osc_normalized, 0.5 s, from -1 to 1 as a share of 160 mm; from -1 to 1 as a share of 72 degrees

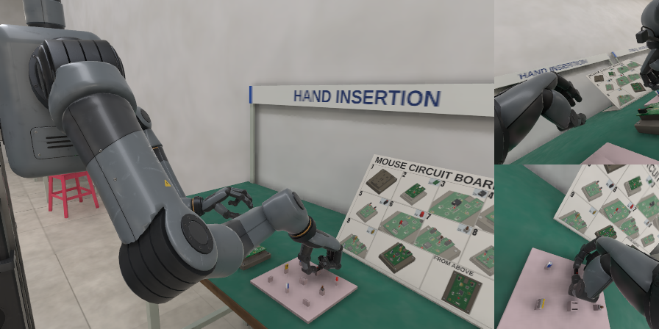R 541 -283 19, 5 1 -100, 97 -25 4, 5, tips 17 29 107, 25 56 109, 6 44 75, -13 40 66. L 520 14 85, 70 -54 -47, -45 17 -88, 26, tips 17 -26 124, 25 -68 125, 6 -68 124, -13 -41 66. Base. Camera -1 -754 460, 55 80 -24, 82 -57 0

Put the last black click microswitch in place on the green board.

[0.000, -0.002, 0.092, 0.000, 0.000, 0.000, 1.00, 0.001, 0.017, -0.004, 0.000, -0.009, -0.002, 0.000, 0.000, -0.015, 0.000, 0.003, -0.013, 0.000, 0.000, 0.000, 0.000, 0.000, 0.000, 0.47, 0.000, 0.000, 0.000, 0.000, 0.000, 0.000, 0.000, 0.000, 0.000, 0.000, 0.000, 0.000, 0.000, 0.000, 0.000]
